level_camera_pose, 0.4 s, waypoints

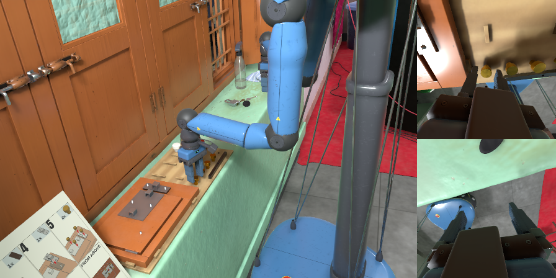R 234 658 1740, 0 100 0, 47 0 88, 94. L -115 745 1129, 0 100 0, 65 0 76, 38. Base. Camera 791, -4 47 88, 100 9 0
R559664685500600500547500588094 L471686532500600500565500576038 B500500500

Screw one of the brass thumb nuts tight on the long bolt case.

L471688532
